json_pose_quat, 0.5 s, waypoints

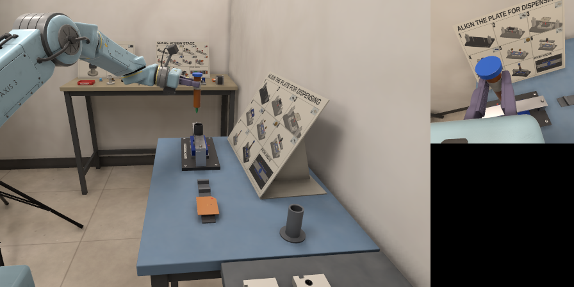R 673 -423 248, -9 -98 -20, -100 9 0, 21. Camera -252 -386 436, 92 -10 -39, -10 -99 2
{"arm": {"position": [0.673, -0.423, 0.248], "rotation": [0.468, 0.522, -0.571, 0.427], "gripper": 0.021}}

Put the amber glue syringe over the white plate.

{"arm": {"position": [0.682, -0.426, 0.212], "rotation": [0.468, 0.523, -0.569, 0.430], "gripper": 0.000}}
